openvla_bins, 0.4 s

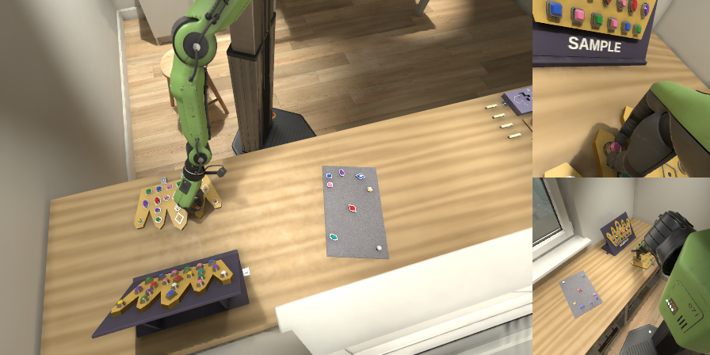R -234 98 889, 5 45 89, -60 73 -34, 4, tips 16 33 124, 16 60 126, 7 45 65, -10 42 58. Base. Camera 882, 0 -42 -91

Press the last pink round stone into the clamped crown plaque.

128 131 131 128 128 128 0 127 126 129 127 130 129 128 127 130 128 128 129 128 128 128
